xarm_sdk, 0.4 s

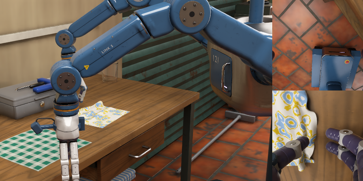R 585 -400 48, -12 12 -98, 68 -71 -17, 24, tips 0 -21 145, 12 20 147, -12 20 147. L 660 225 70, 0 0 -100, 0 -100 0, 126, tips 0 75 145, 12 -74 147, -12 -74 147. Camera 717 1200 567, -21 -93 -29, -98 22 1
right.set_servo_cartesian([584.7, -400.0, 48.2, -170.0, 0.3, 44.0])
right.set_gripper_position(162)
right.move_thumb(0.0, -21.2, 145.4)
right.move_index(11.5, 19.9, 146.5)
right.move_middle(-11.5, 19.9, 146.9)
left.set_servo_cartesian([660.1, 225.0, 69.9, -180.0, -0.1, 0.0])
left.set_gripper_position(850)
left.move_thumb(0.0, 75.2, 145.4)
left.move_index(11.5, -74.1, 146.5)
left.move_middle(-11.5, -74.1, 146.5)

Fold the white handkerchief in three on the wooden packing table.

right.set_servo_cartesian([579.7, -399.5, 48.5, -170.9, 0.2, 43.8])
right.set_gripper_position(204)
right.move_thumb(0.0, -27.1, 145.4)
right.move_index(11.5, 25.9, 146.5)
right.move_middle(-11.5, 25.8, 146.9)
left.set_servo_cartesian([660.3, 225.2, 70.1, -180.0, -0.1, 0.0])
